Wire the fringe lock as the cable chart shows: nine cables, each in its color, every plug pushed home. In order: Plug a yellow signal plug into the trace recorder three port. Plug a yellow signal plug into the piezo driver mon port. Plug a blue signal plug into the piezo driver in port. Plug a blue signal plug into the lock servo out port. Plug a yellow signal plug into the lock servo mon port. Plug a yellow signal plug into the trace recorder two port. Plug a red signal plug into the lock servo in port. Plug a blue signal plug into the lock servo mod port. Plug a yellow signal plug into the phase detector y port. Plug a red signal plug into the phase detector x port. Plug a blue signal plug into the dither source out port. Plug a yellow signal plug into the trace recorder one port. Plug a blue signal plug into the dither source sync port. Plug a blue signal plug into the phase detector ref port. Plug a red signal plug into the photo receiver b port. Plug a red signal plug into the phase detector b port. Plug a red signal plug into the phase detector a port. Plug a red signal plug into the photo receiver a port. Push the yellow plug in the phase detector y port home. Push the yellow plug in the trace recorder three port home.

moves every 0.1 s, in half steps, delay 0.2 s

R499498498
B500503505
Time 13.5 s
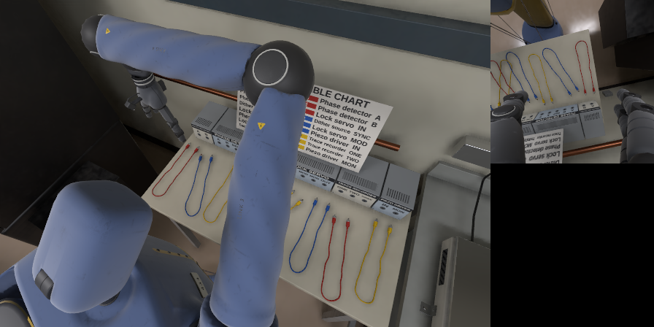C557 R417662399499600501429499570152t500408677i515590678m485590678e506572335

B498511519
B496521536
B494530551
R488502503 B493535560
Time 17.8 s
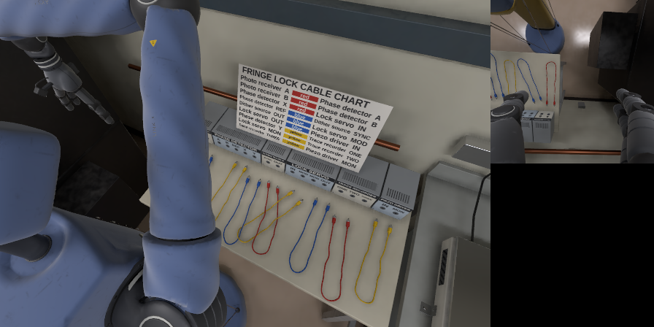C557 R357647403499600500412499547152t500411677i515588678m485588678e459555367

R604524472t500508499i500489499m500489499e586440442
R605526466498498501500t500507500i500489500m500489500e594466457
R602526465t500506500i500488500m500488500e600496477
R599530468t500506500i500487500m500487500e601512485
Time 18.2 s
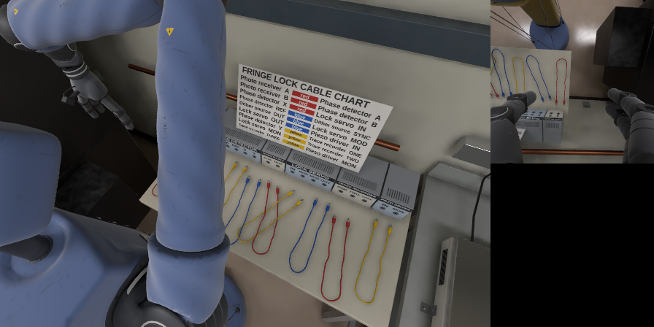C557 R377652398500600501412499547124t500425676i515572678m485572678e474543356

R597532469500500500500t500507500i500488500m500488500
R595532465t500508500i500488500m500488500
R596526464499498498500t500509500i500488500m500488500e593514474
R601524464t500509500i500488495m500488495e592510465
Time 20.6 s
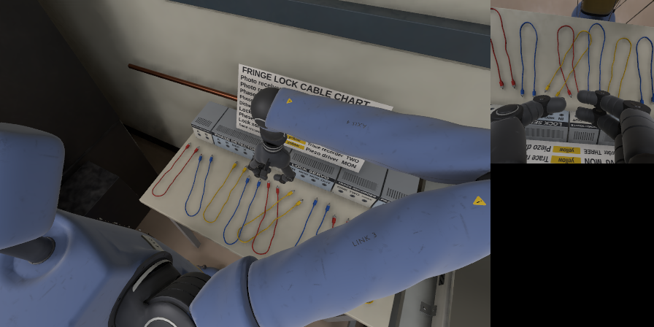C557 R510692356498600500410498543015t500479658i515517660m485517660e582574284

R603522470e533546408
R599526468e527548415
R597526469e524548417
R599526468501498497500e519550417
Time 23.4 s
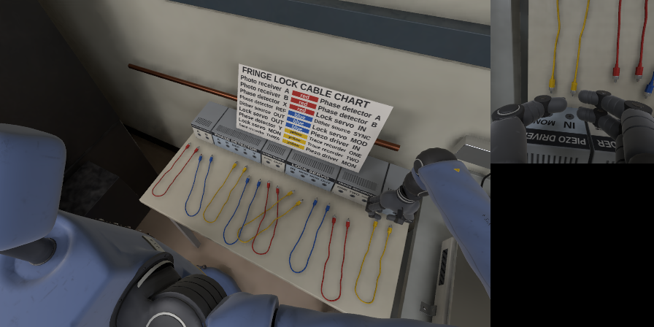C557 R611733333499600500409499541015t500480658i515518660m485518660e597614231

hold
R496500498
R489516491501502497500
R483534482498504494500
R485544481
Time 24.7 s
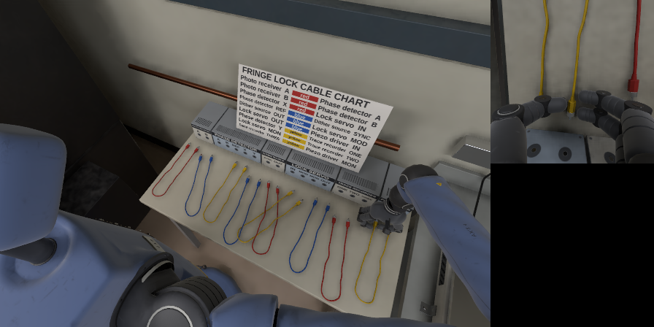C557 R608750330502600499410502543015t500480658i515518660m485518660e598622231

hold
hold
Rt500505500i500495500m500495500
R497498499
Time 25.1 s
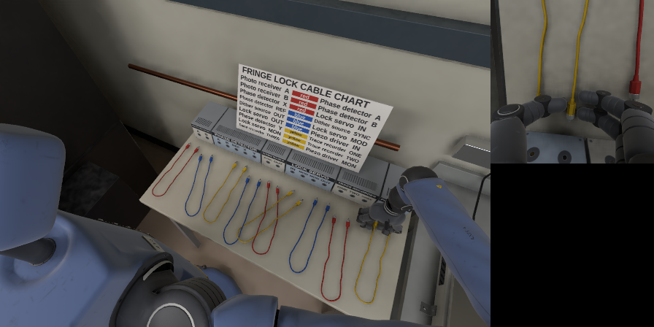C557 R608751330502600499410502543015t500480658i515518660m485518660e598625230

Ri500495500m500495500
Rt500498500i500495500m500499500
Ri500495500m500501500
Ri500495500
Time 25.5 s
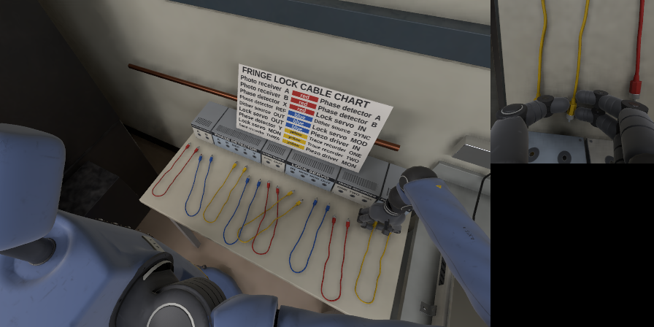C557 R608751330502600499410502543007t500484658i515514660m485515660e598625230

Ri500495500
Ri500495500
Ri500494500
Rt500501500i500497499
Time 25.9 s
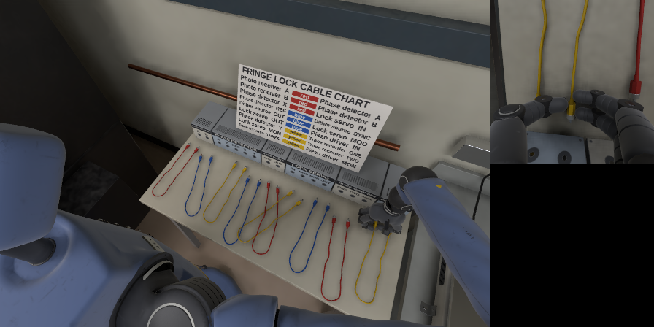C557 R608751330502600499410502543008t500482658i515509661m485516660e598625230

Rt500507497i500495496m500495497
Rt500513494i500491494m500489495
Rt500517491i500488492m500486493
Rt500516491
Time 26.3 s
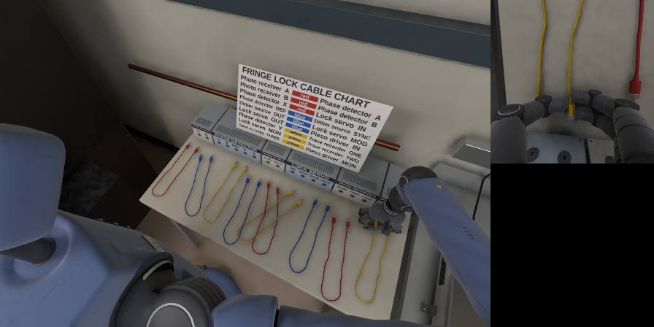C557 R608751330502600499410502543006t500482658i515506660m485516660e598625230

Rm500487494
R496498498i500488493
Rt500515491
Ri500487493m500487494
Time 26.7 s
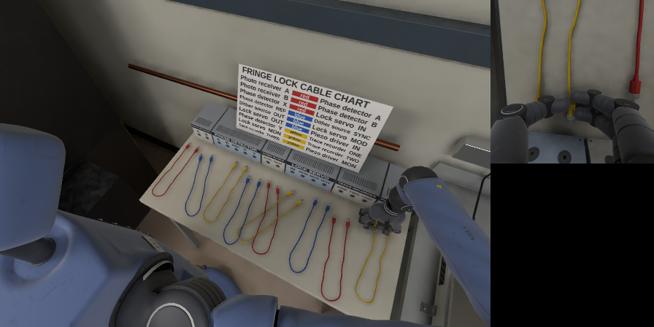C557 R608751330502600499410502543001t500485658i515505660m485513659e598625230

hold
hold
R496492498
R496486498
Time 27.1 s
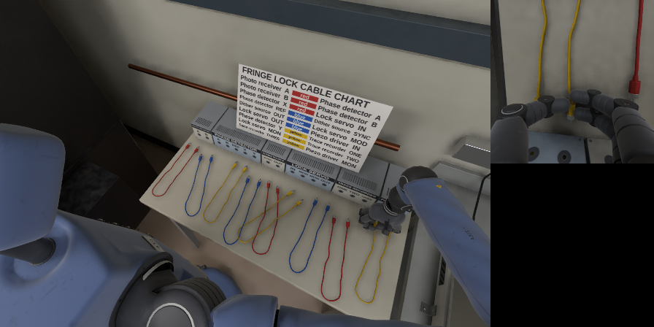C557 R608751330502600499410502543001t500485658i515505660m485513659e598625230

R494472499
R491458501t500516490i500487492m500487493
R484440506
R473432511501500502500
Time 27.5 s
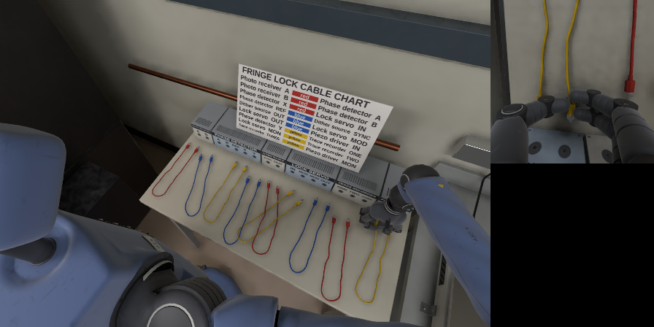C557 R608747329502600499410502543001t500485658i515505660m485512660e598624229

R452448525501496504500e501484516
R437476539501496504500e504484538
R453506548499496503500e506488549
R477524549
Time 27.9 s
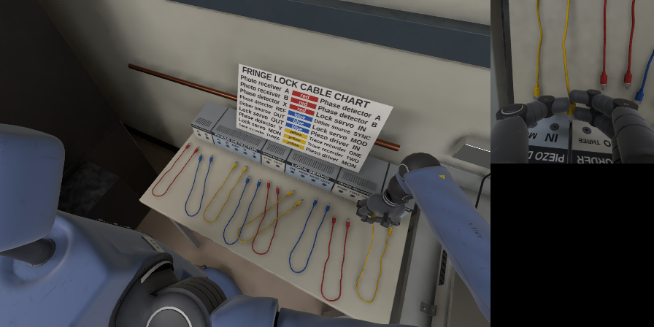C557 R600736334500600501409500542001t500485658i515504660m485513660e598621229

R496524537
R503518522
hold
R498498501
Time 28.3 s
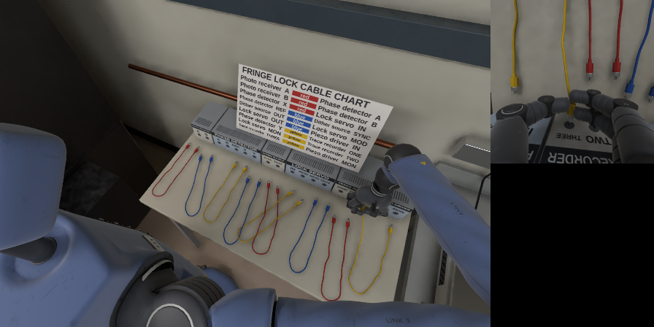C557 R596741343499600500409499541001t500485658i515504660m485513660e599620240

hold
hold
hold
hold
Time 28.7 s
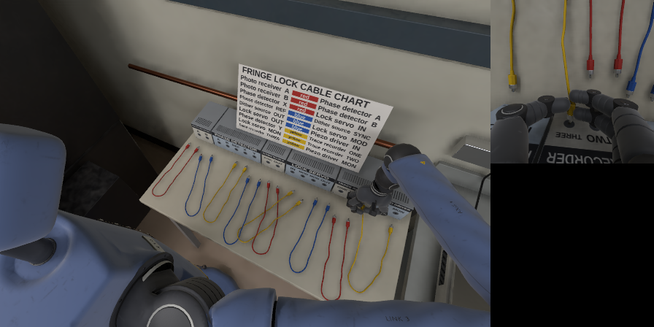C557 R597741343499600500409499541001t500485658i515504660m485513660e599620241

hold
R499498498502502499500
R501500502502506499500
R501502504502506499500
R501500509502504499500
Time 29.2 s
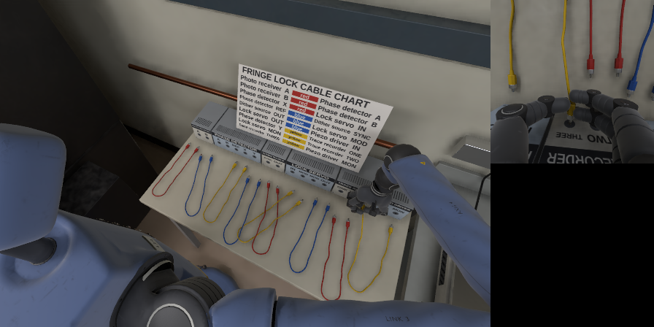C557 R597741344499600501409499542001t500485658i515504660m485513660e599620241

R502496511
R503494512
R506494516
R508494519
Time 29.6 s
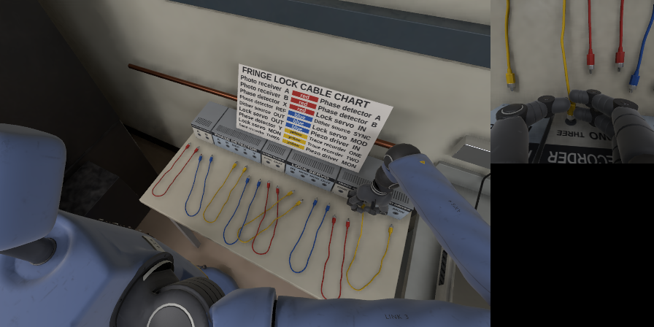C557 R598742345500600501410499544001t500485658i515504660m485513660e599620242

R509492521
R507494517
hold
hold
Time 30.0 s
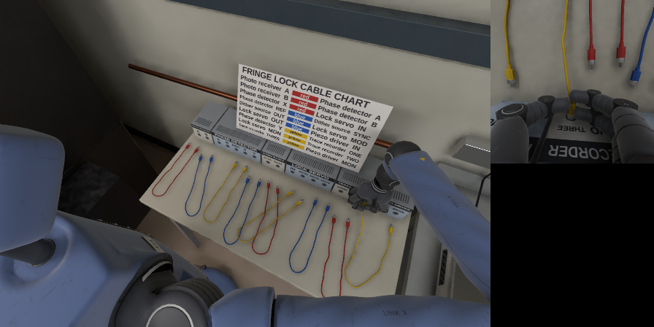C557 R599742347499600501410499544001t500485659i515505660m485513660e599620245

R503494508t500515490i500488492m500487493
R499494503t500509495i500496496m500493496
R499492503t500499499i500508499m500501499
R498490501t500495500i500512500m500505500
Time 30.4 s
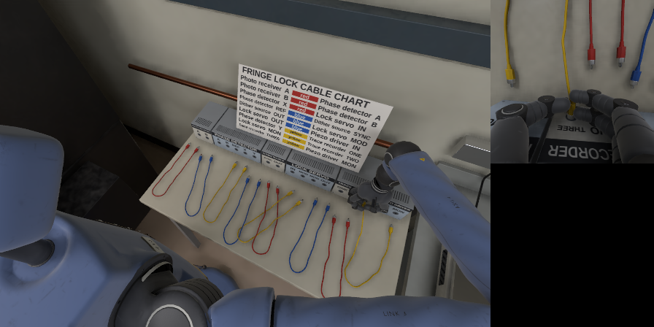C557 R599742347500600501410499544001t500485659i515505660m485513660e599620245

R499480498t500494501i500513500m500506500
R502470492t500495501i500511500m500505500
R513464477t500498500i500504500m500502500
R530464463
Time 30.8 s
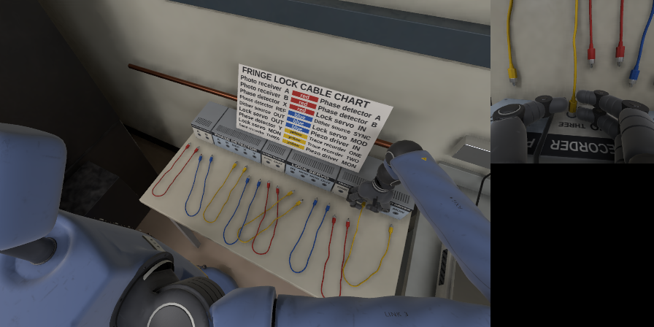C557 R599740347500600502410499544014t500481659i515517660m485518660e599620243

R555474446i500498500e495500450
R573484439498500501500e495502453
R573490444e496508465
R563492453e496510469
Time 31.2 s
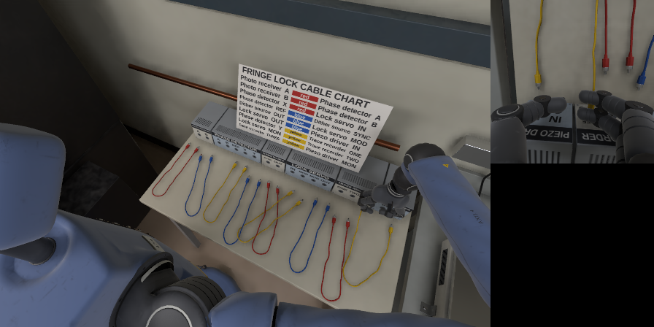C557 R609734338500600502410499544017t500480658i515519660m485519660e598620234

R549494465
R534494475499502498500
R514496488
R502496496
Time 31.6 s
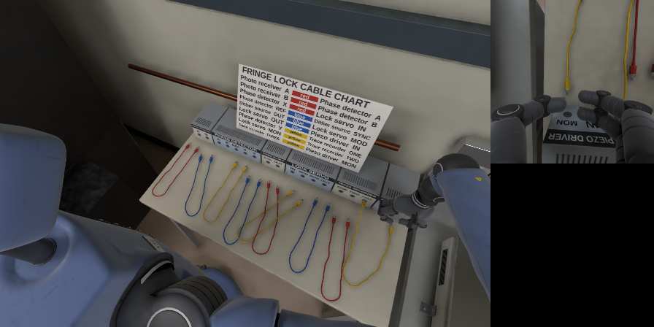C557 R622733329499600501410498544016t500480658i515518660m485519660e597621226

hold
hold
R491518489500488500500
R487540480500476500500
R487550477500482500500
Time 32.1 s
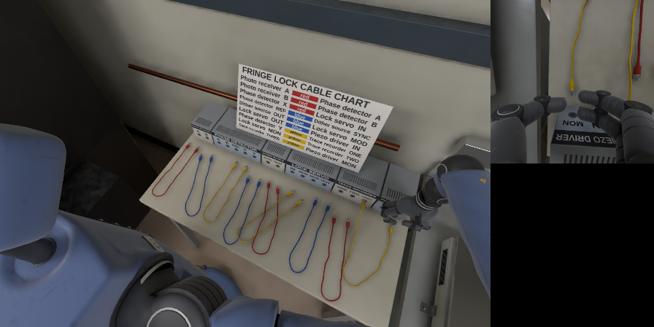C557 R623733328499600501411499545016t500480658i515518660m485519660e597621225

R492546481
R495542489
R498536497e502504511
R499528503
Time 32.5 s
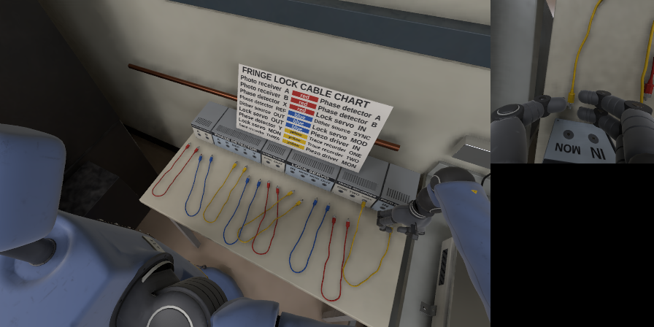C557 R621743324499600501406498534016t500480658i515518660m485519660e597625223

R499518503
R497510499
R496504498
hold
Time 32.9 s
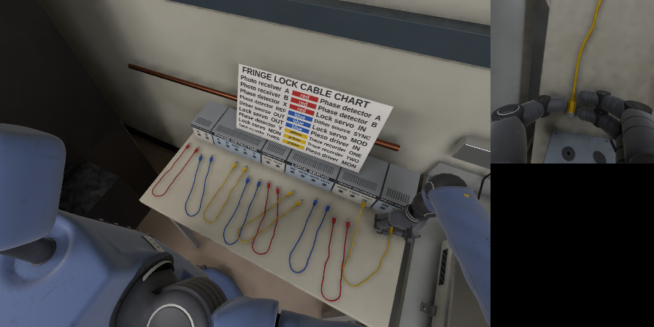C557 R622750324499600500406499534016t500480658i515518660m485519660e598626225

hold
Rt500504500i500496500m500496500
Ri500495500m500495500
Rt500504500
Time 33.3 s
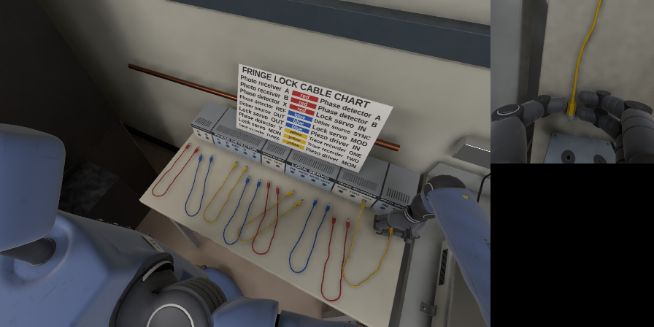C557 R622751324499600501406499534016t500480658i515518660m485519660e598626225

Rt500503500i500496500m500495500
Rt500498500i500496500m500501500
Ri500495500m500501500
Rt500498500i500495500
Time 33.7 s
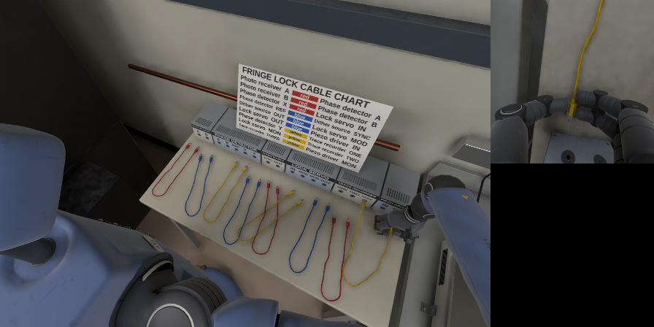C557 R621751324499600501406499534008t500483658i515514660m485515660e598626225

Ri500495500
Ri500495500
Rt500503499i500498499m500498499
Rt500510496i500494497m500493497
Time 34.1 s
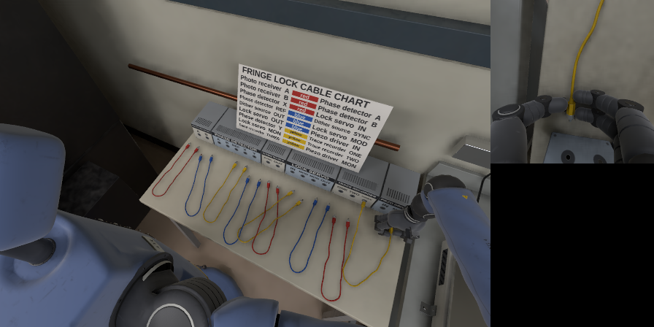C557 R621751324499600501406498534008t500481658i515510660m485515660e598626225

Rt500515492i500490493m500488494
R497492499t500516491i500488493m500487494
R497486499
R498472501t500513493m500489495
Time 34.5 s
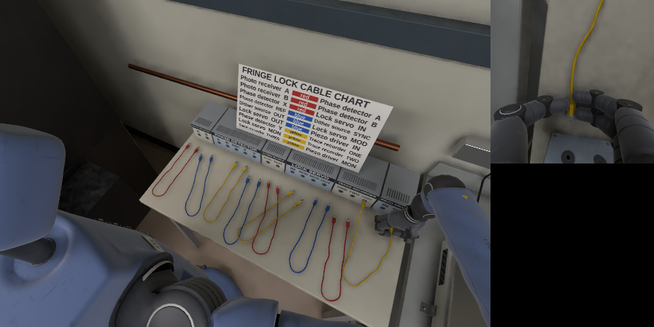C557 R621751324499600501406498534005t500484658i515509660m485514659e598626225

R499458503t500510495i500491495m500491496
R501452512499504498500i500491496
R501456519499508498500t500511494i500490495m500491496
R501474526498510501500t500513493i500489494m500490495
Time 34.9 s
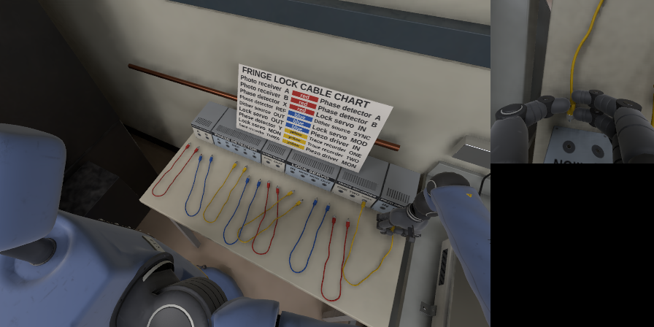C557 R622746324499600501406498534002t500485657i515508659m485512659e597625224

R499494524498508501500t500511495i500490495m500491496
R498502516500504500500t500511494
hold
hold
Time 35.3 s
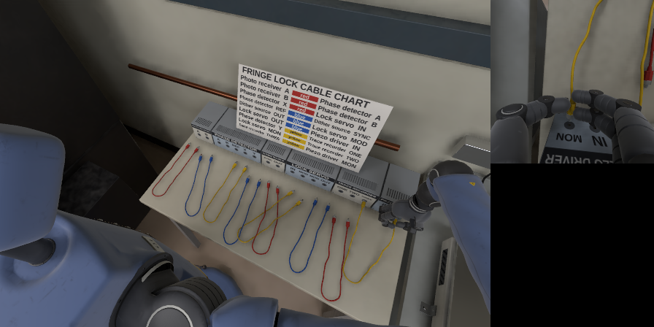C557 R622741329499600500408499540002t500486658i515508660m485512660e598623228

hold
hold
hold
R499500503502502499500
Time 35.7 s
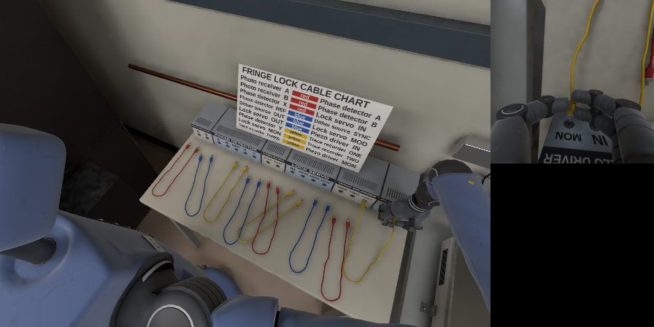C557 R622741329499600501409499541002t500486658i515508661m485512660e598623228

R502502506503502498500
R503500508
R501496509
R503496512
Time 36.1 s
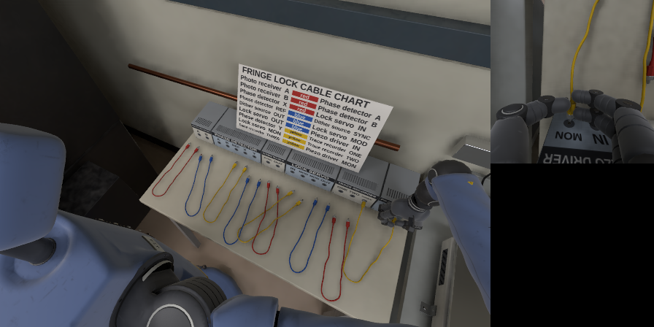C557 R623742330500600502409499541002t500486658i515508661m485512660e598624228

R504496514
R505494518t500513492i500488493m500489494
R507494522t500515491i500487492m500488493
R506494520t500516490i500486492m500487493
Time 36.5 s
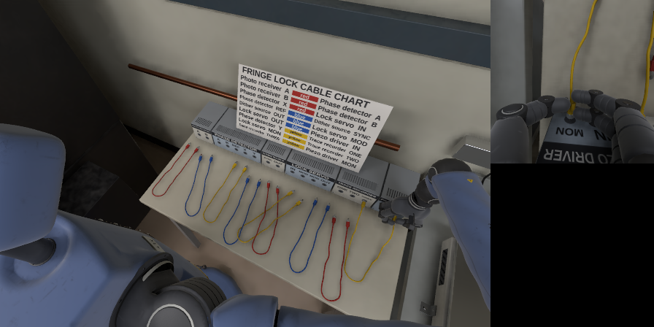C557 R624742332500600502409499542002t500485659i515508661m485512660e598623231

hold
hold
R500494507
R498494504t500511493i500492494m500491495
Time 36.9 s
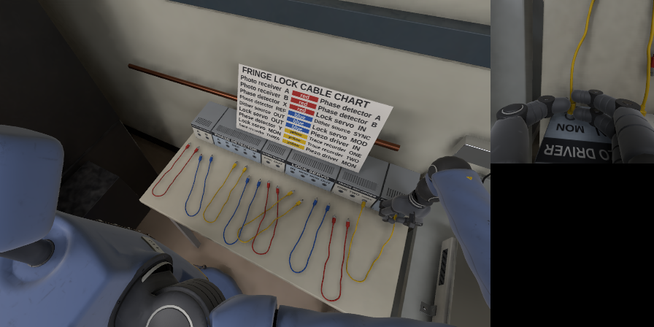C557 R625742333500600502409499542002t500485659i515508660m485512660e599623233

R498492504t500502497i500503497m500500498
R498488504t500495500i500510499m500506500
R496478505t500494501i500511500m500507500
R492470498t500494501i500509501m500507501
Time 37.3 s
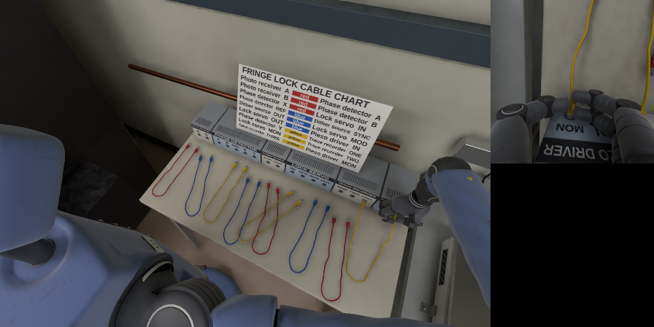C557 R625742334500600502409499542002t500485658i515509660m485512660e599623232

R480458492t500498500i500504501
R462452490
R436464502i500499500m500499500
R413482517e501490512
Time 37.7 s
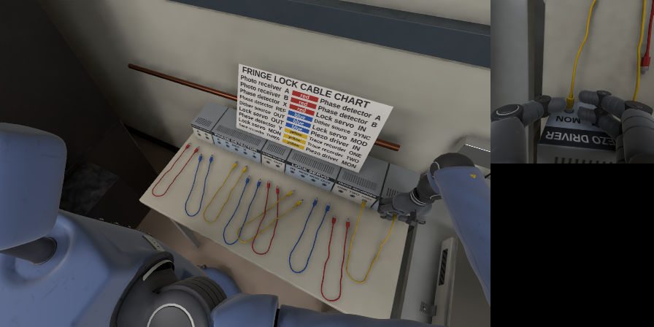C557 R623737334500600502409499541017t500479659i515519660m485520660e598622230

R400496531
R400500538498500501500
R402500537497500502500
R405500535e505492550
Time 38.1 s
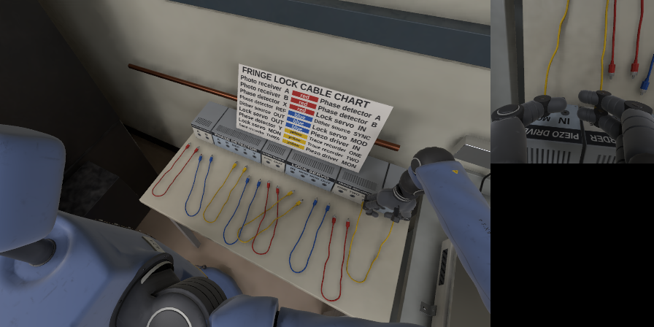C557 R607732337501600503409499541016t500480658i515519660m485519660e598620230

R406500539e502486554
R405500542
R412500537
R423498532499498503500
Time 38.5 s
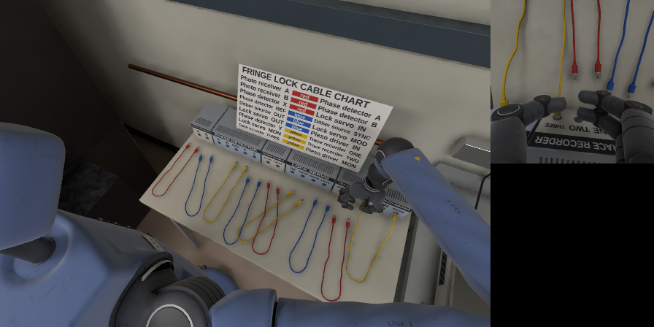C557 R586733345500600501409500542016t500480658i515518660m485519660e599618242

R441500523
R457500514
R477498508e498494516
R489498502e499494506
